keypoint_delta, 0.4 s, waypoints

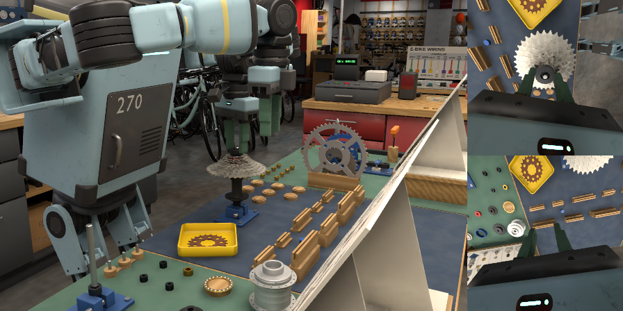R 71 179 878, 0 100 0, 46 0 89, 35. L 6 264 1071, 0 100 0, -66 0 75, 37. Camera 451, 0 26 97, 100 0 0

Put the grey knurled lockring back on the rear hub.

R500500500495500491504500509 L500502500525500473476500529
